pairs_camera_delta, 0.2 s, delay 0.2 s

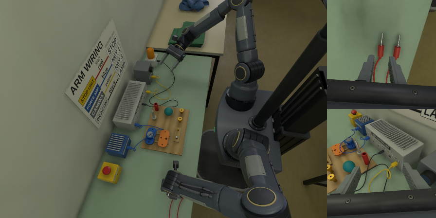R 17 -261 1074, -59 80 10, -70 -57 42, 80. L 55 384 834, 9 52 85, 98 12 -18, 27. Base. Camera 982, -8 -52 -85

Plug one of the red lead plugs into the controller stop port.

R: position x=+0 y=+0 z=+0 | L: position x=+2 y=+22 z=+31 rotation rx=-0.5 ry=+0.0 rz=+0.1 grip=-4 | base forward=+0 left=+0 turn_left=+0.0
